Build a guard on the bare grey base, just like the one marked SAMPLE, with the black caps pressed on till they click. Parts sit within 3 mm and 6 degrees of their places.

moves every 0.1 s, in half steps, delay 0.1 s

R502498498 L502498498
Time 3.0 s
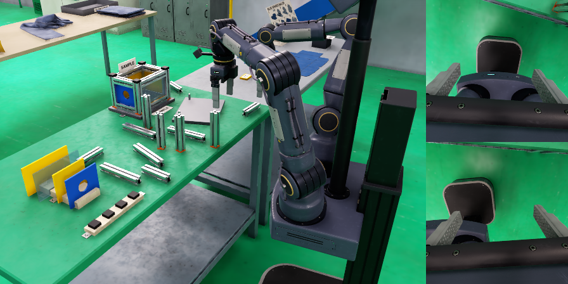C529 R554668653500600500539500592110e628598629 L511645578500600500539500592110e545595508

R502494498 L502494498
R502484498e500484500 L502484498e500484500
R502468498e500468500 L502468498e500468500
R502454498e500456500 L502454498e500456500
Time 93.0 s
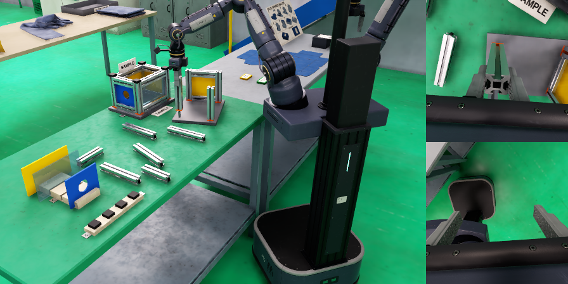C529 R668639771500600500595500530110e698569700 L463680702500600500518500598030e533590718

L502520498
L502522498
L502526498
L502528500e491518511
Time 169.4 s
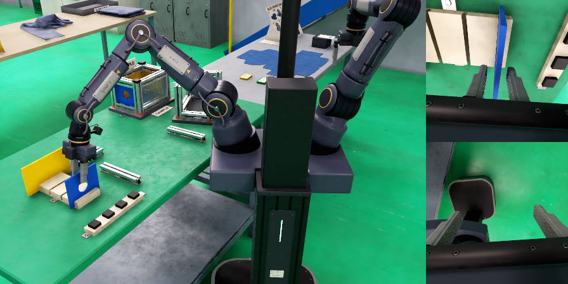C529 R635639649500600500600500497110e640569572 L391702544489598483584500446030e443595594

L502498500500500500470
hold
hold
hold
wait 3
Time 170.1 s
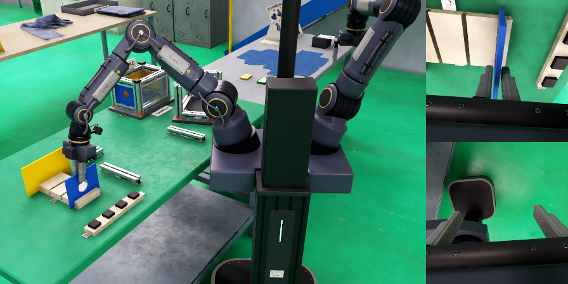C529 R635639649500600500600500497110e640569572 L391702544489598483584500446006e443595595

hold
L500496498
L500482498
L502466500
L502448502
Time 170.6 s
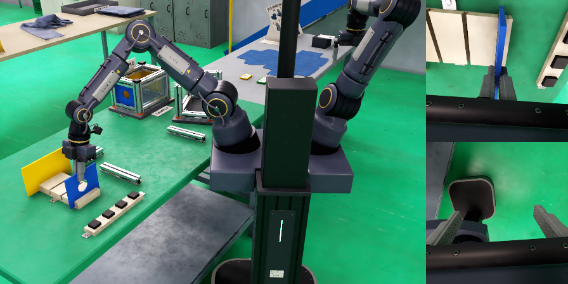C529 R635639649500600500600500497110e640569572 L391701544489598483584500446006e444595595

L504436504
L511434515500498500500
L521442528500496500500
L521458532500494500500
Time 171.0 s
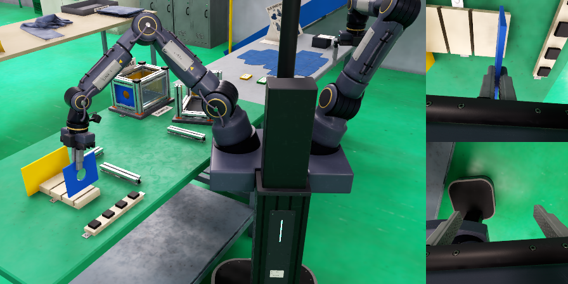C529 R635639649500600500600500497110e640569572 L393688546489598483585500447006e452586596

L518474525500494500500
L511488513
L505494506
hold
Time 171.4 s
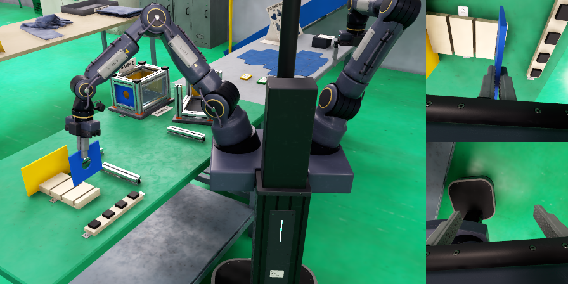C529 R635639649500600500600500497110e640569572 L395683550490598482586500449006e456583597

hold
L511492515500494500500
L523482536500488500500
L539472561500478500500
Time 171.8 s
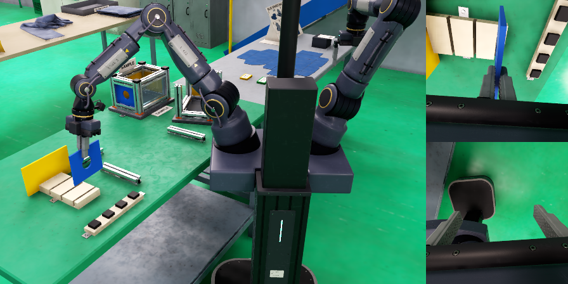C529 R635639649500600500600500497110e640569572 L397682553490598482588500452006e459581598

L551470578500470500500
L558474591500464500500e568458502
L560478595500462500500e563462488
L561478597500460500500e560466469
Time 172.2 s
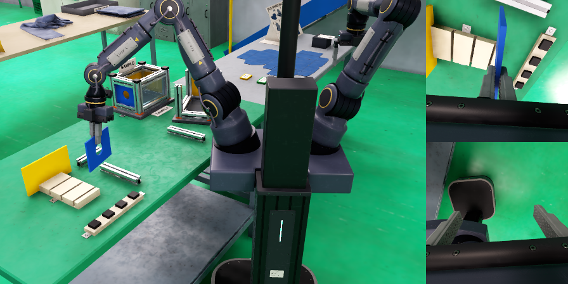C529 R635639649500600500600500497110e640569572 L405677567493598480595500468006e469574599

L563478597500458500500e549472446
L563480597502458498500
L560480595502460498500
L561480597500460500500
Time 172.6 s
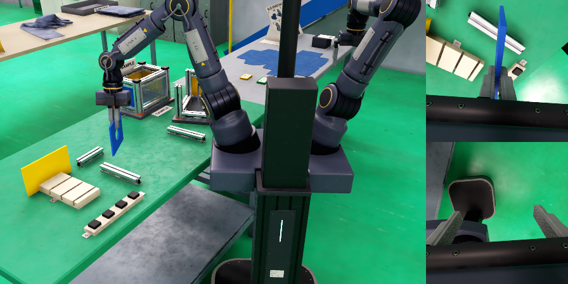C529 R636639649500600500600500497110e640569572 L419673589500598479600500500006e480568586

L561478599500458500500
L563478597500458500500
L563478599502458498500
L561480597502460498500
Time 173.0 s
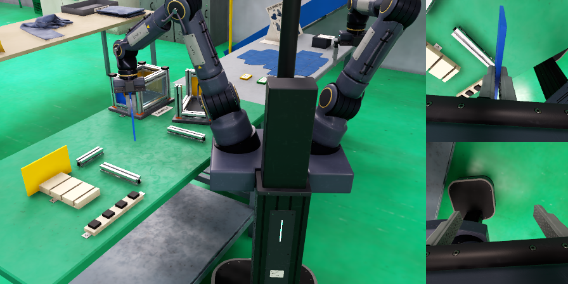C529 R635639649500600500600500497110e640569572 L431669609505598480596501528006e480568583

L561480601502460500500
L561480597500460500500
L563478599500458500500
L561480597502460500500
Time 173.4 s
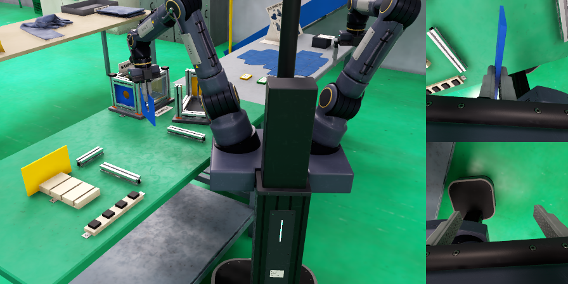C529 R635639649500600500600500497110e640569572 L444665630511598482584501554006e480568589

L561480599502460500500
L561480601502460498500
L559478599500460498500
L559478599502460500500
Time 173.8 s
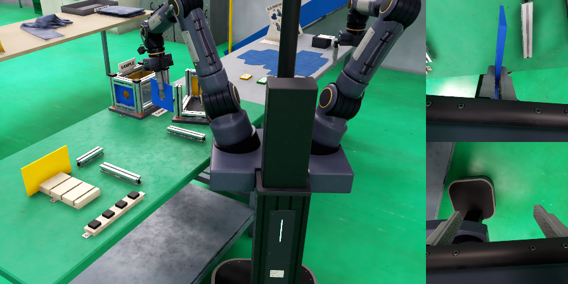C529 R635639649500600500600500497110e640569572 L456661651516598486566500575006e482569599

L561478597502460500500
L561480597502460500500
L559480597500460500500
L559480597500462500500
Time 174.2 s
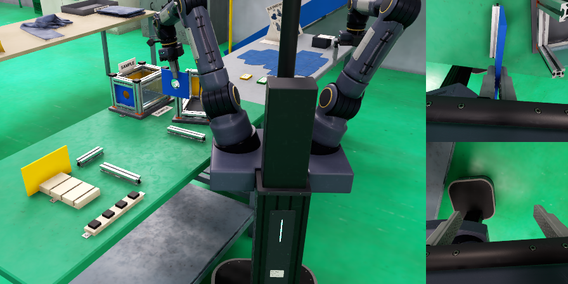C529 R636639649500600500600500497110e640569572 L467657669519598491545500589006e485570608

L558480595502466500500
L556482593502474500500
L549488582502482500500
L535504559
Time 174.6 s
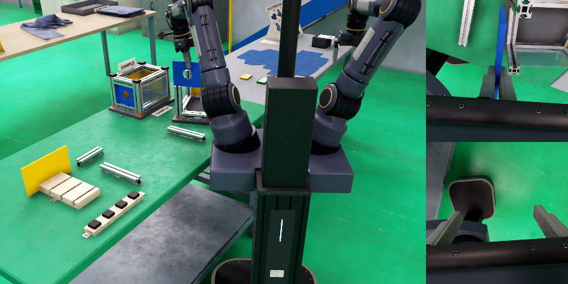C529 R636639649500600500600500497110e640569571 L480653691520598495521500598006e492574624

L521518532
L507518509
hold
hold
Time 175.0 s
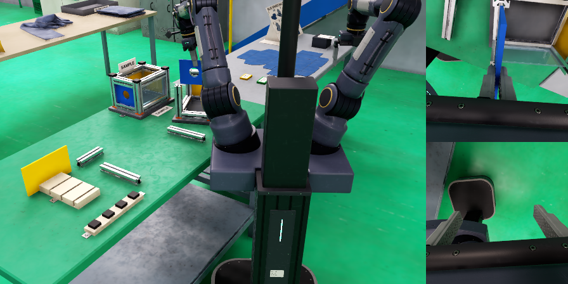C529 R636639649500600500600500497110e640569571 L484656698520598496518500598006e494576628

hold
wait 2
L498498496
hold
hold
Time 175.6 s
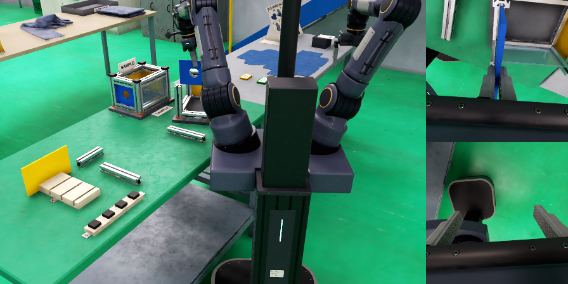C529 R636639649500600500600500497110e640569571 L484656698520598496518500598006e494576628

hold
L500502498500498500500
L500508498
L500514498
L500516498
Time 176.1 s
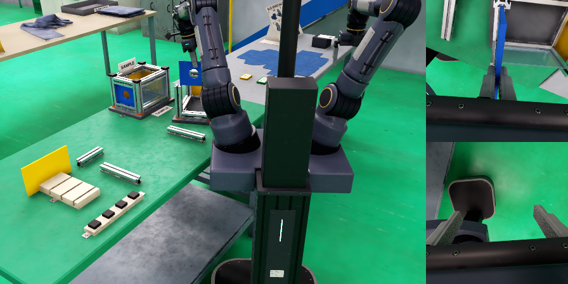C529 R636639649500600500600500497110e640569571 L484658698521598496518500598006e494576628

L500518498
L500520498
L502532498
L502548498
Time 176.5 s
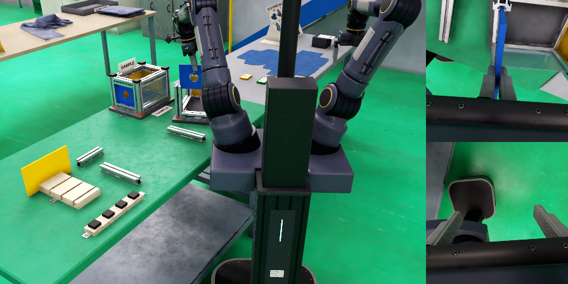C529 R636639649500600500600500497110e640569571 L484663698521598497518500598006e494577630

L500566498
L500578496
L500582496e505526536
L500578498
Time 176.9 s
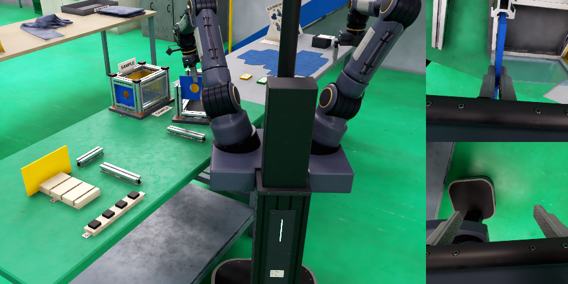C529 R636639649500600500600500497110e640569571 L484676697521598496518500598006e493580634

L500564498
L500550498
L500534498
L498522498
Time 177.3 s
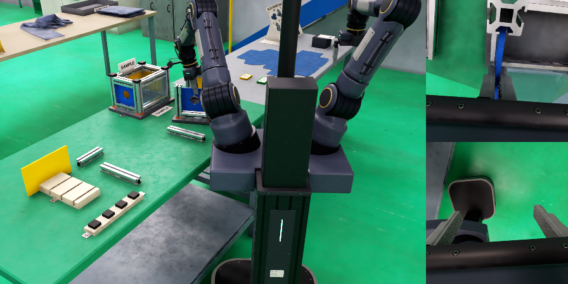C529 R636639649500600500600500497110e640569571 L484689698521598496518500598006e494585640

L500516498
L500516498
L500510498
hold
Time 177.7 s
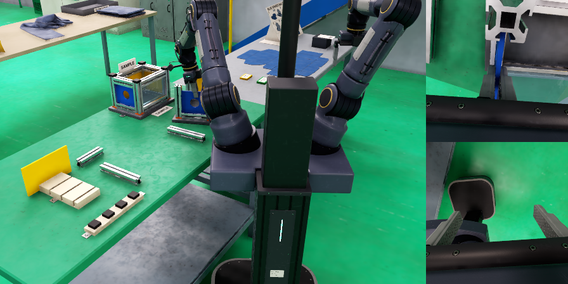C529 R636639649500600500600500497110e640569571 L484692698520598497517500598006e494587642

hold
hold
L498504498
L498502496500500498515
L498500496
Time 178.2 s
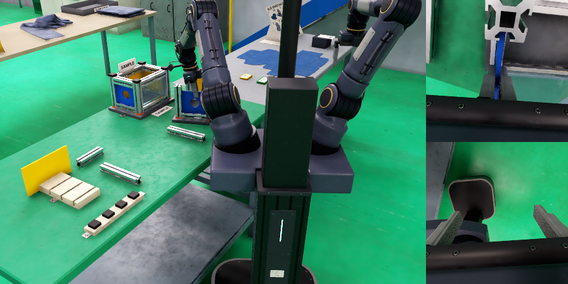C529 R636639649500600500600500497110e640569572 L484692698520598497517500598006e494587642

hold
hold
hold
hold
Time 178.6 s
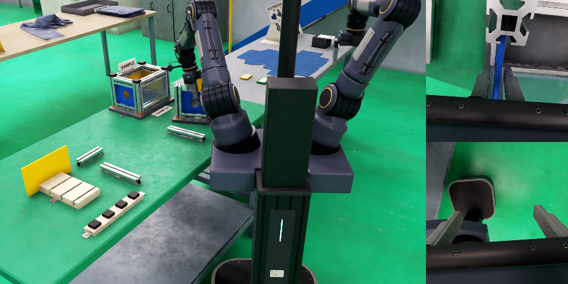C529 R636639649500600500600500497110e640569571 L484693697521598496517500598021e494587642

hold
L500478500
L500456500500500500510
L500438498
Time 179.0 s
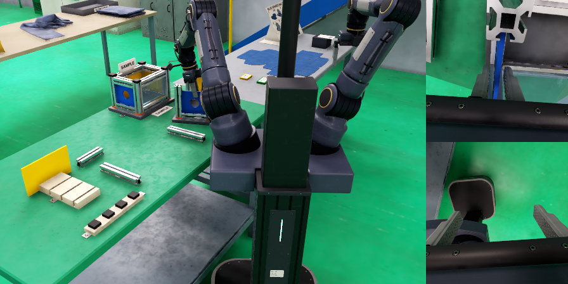C529 R636639649500600500600500497110e640569571 L484690698521598497517500598021e493586641

L497434492
L473446470500498500500
L447466446500494500500
L427488428500488500500
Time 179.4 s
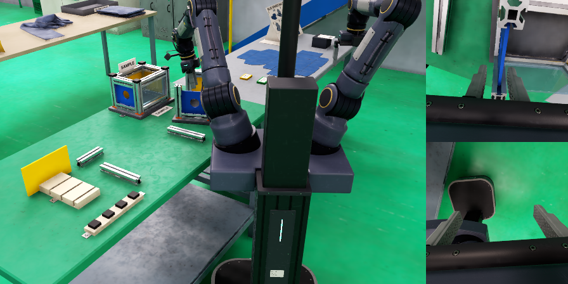C529 R636639649500600500600500497110e640569571 L481678694520598497517500599031e493581635

L421498423500484498500
L421504421500480498500
L421504421500476498500
L423504422498476500500
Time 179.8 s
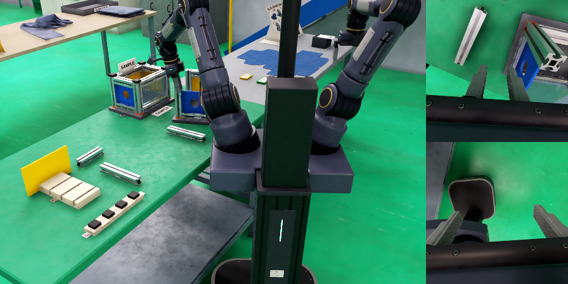C529 R635639649500600500600500497110e640569572 L465678679522598500504499600031e486577625

L419504419498474500500
L421504423500476498500
L419504421500476498500
L421504421500476500500
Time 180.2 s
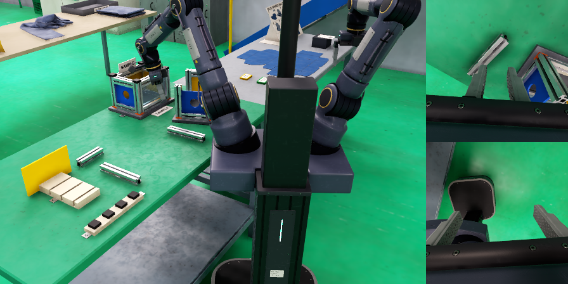C529 R636639649500600500600500497110e640569572 L448679663523597503486500599031e480575618

L423504422500476500500
L421504419500474500500
L419504419500474498500
L419504421502474498500
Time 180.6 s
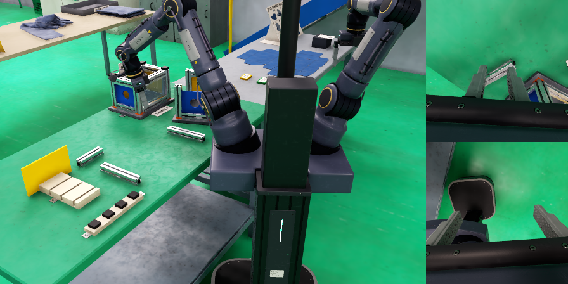C529 R635639649500600500600500497110e640569572 L432680647522597507469500595031e475576614

L419504421502476500500
L421504421500476500500
L421504421500476500500
L421504421500474498500
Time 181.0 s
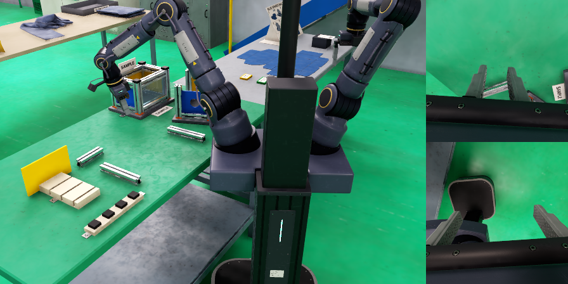C529 R635639649500600500600500497110e640569572 L415681631522597512453500588031e467580614

L421504421500474498500
L423504422500476500500
L421504421502476500500
L421504423502476500500
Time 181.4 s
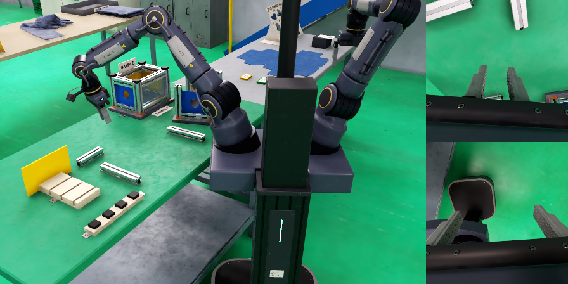C529 R635639649500600500600500497110e640569572 L399682615520597516438500578031e457588614

L421504421500474500500
L421504423500474500500
L419504421502474500500
L419504421502476500500
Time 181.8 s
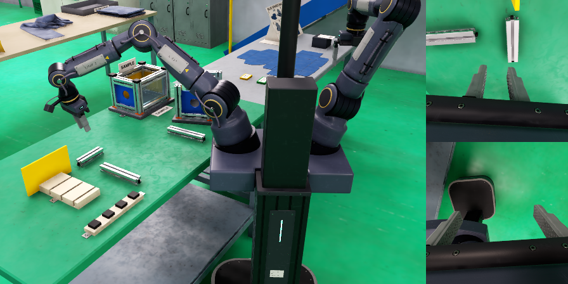C529 R635639649500600500600500497110e640569572 L382683599518596520425501566031e444599609

L423506422502478502500
L425510426500482502500
L434516433500488500500
L454524452
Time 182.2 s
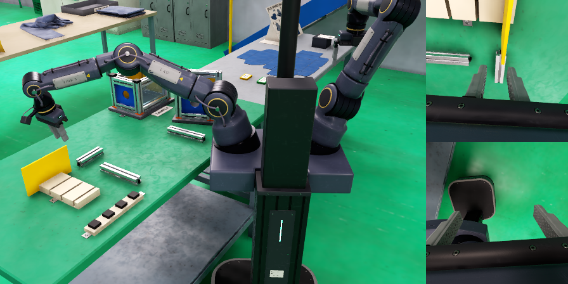C529 R635639649500600500600500497110e640569572 L366685583515596523416501554031e432615596

L473526470502498502500
L489516489
hold
hold
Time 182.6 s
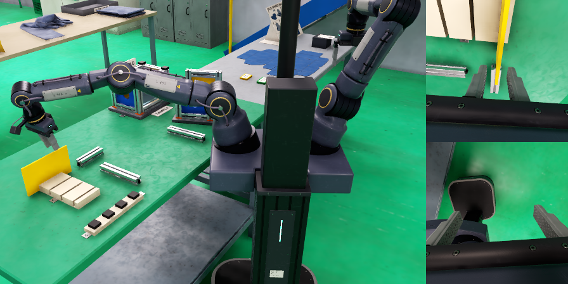C529 R635639649500600500600500497110e640569572 L360690578515596524415500553031e427627585

hold
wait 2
L502498502
hold
hold
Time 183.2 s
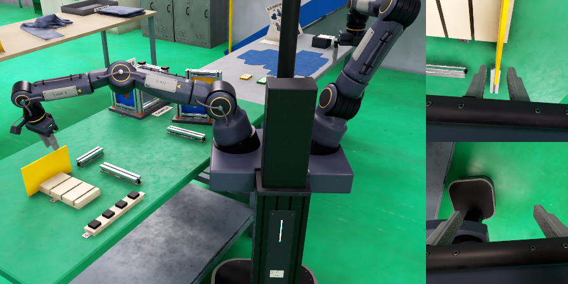C529 R635639649500600500600500497110e640569572 L360690578515596524415500553031e427627585

hold
L502512500
L500528500498500500500
L500542500
L500544500
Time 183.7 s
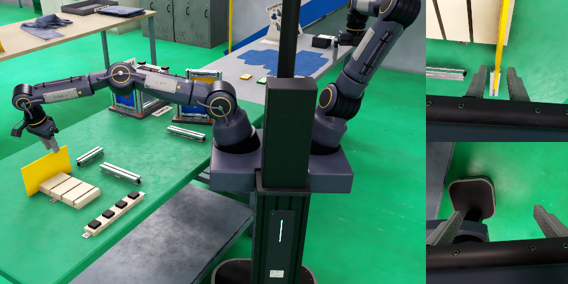C529 R635639649500600500600500497110e640569572 L360694578515596523415500553031e427628585

L502536498
L502526500
L502514500
L502504500
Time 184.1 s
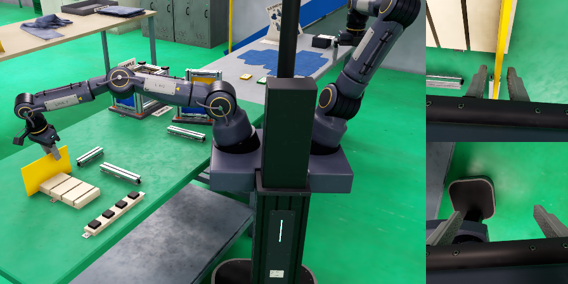C529 R635639649500600500600500497110e640569572 L360701579515596523415500553031e426632586

hold
L502496498500500500469
hold
hold
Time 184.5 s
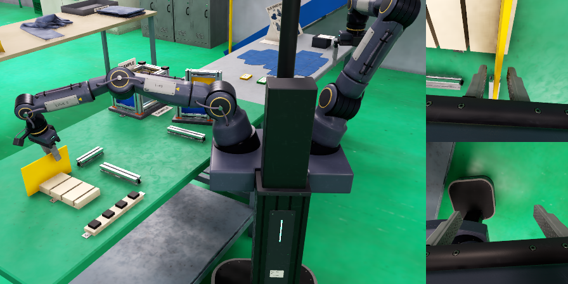C529 R635639649500600500600500497110e640569572 L360701578515596523415500553030e426632586

hold
hold
hold
L502496500
L502482500
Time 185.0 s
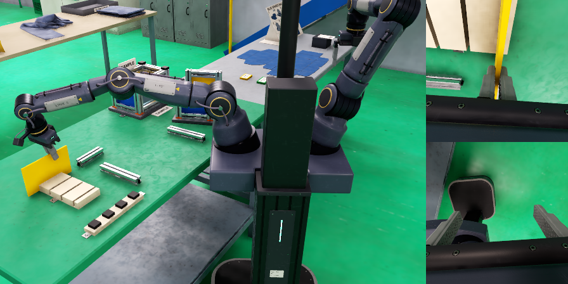C529 R635639649500600500600500497110e640569572 L360701578515596523415500553006e426632586

L502466500
L502446500
L506436503
L515434515
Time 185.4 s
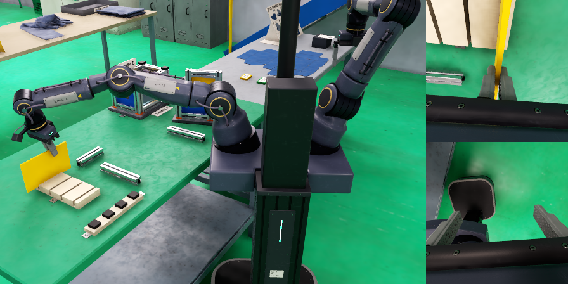C529 R635639649500600500600500497110e640569572 L360695578515596523415500553006e426630585

L526442524e518444543
L528454526
L524470522
L515486513
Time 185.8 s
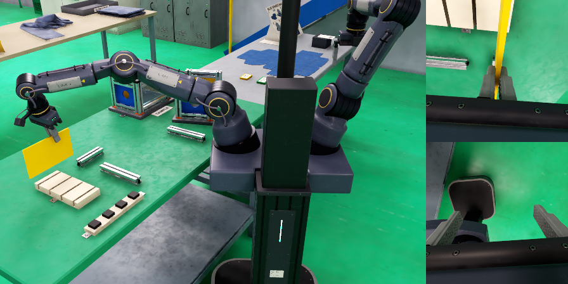C529 R635639649500600500600500497110e640569572 L365683583515596523415500553006e431618593

hold
hold
hold
hold
L515488513
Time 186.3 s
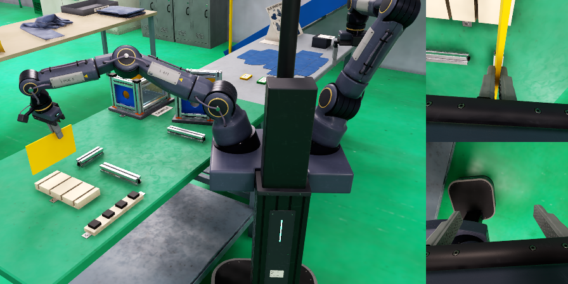C529 R635639649500600500600500497110e640569572 L366683584515596523415500553006e431617594

L531478529
L553470554
L568470568500502500500
L577472578
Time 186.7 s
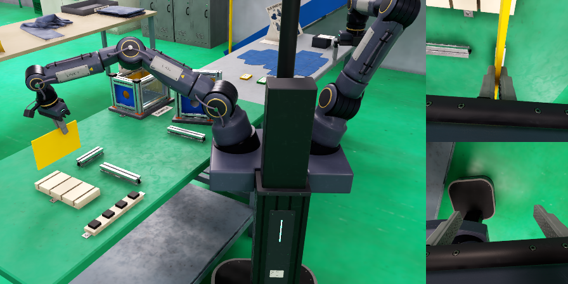C529 R635639649500600500600500497110e640569572 L371679590515596523415500553006e436609600

L579474579
L581476581
L581476579
L581476579
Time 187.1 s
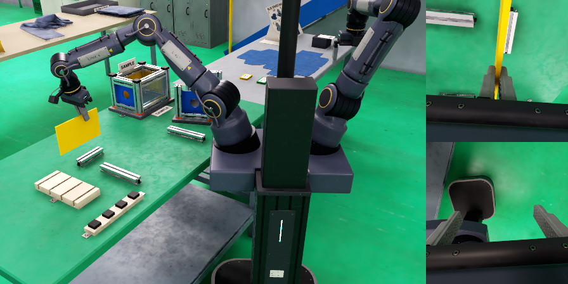C529 R635639649500600500600500497110e640569572 L389674609515596523416500554006e454589611

L581476581500502500500
L581476581e570448496
L584476583
L581476581
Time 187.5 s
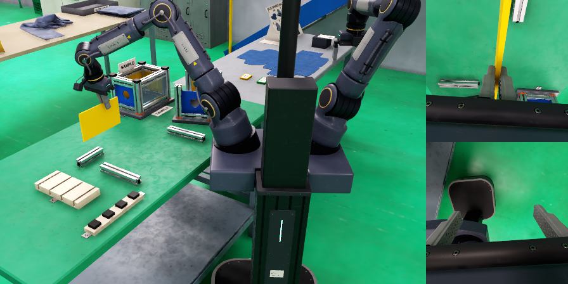C529 R635639649500600500600500497110e640569572 L403670624515596523416500554006e465580610

L581476581
L581476581
L579478579500502500500
L581478581
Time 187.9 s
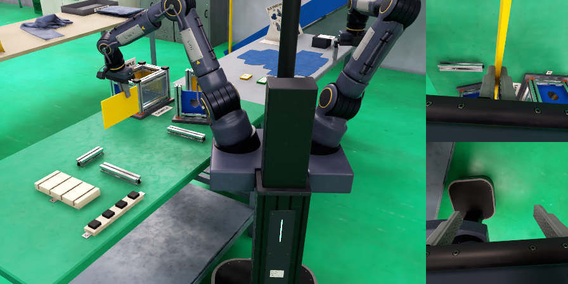C529 R635639649500600500600500497110e640569572 L420666641515596523416500554006e476572604

L581478581
L579476581
L579476581
L581476581502502500500
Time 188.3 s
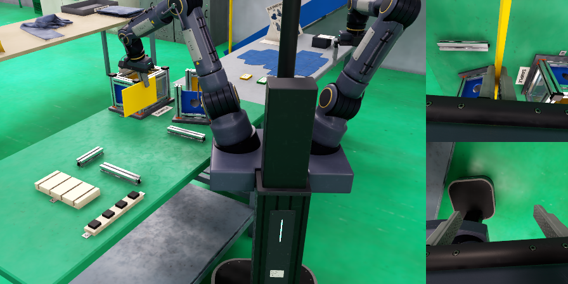C529 R635639649500600500600500497110e640569572 L439661660515596522417500555006e481569600

L579478579
L581478579
L581478581
L581478581
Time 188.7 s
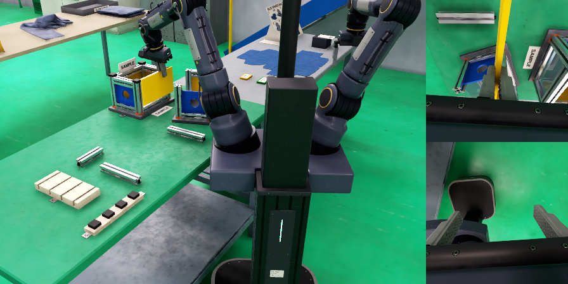C529 R635639649500600500600500497110e640569572 L453658675515596522417500556006e484569603

L581478581
L579478579500502500500
L579476579
L579476579
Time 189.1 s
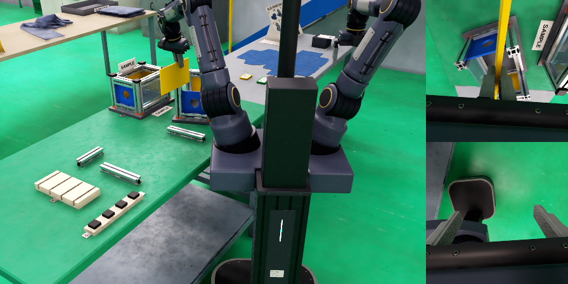C529 R636639649500600500600500497110e640569572 L472653694515596522417500556006e491570614

L579478579
L581478581
L581478579
L579478579502502500500
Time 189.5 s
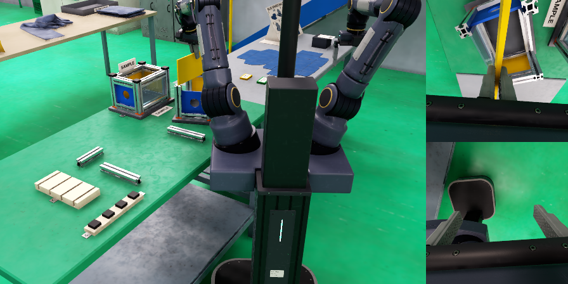C529 R636639649500600500600500497110e640569571 L486649709515596522417500556006e498573623

L577480580
L577488578
L568498570
L551512552
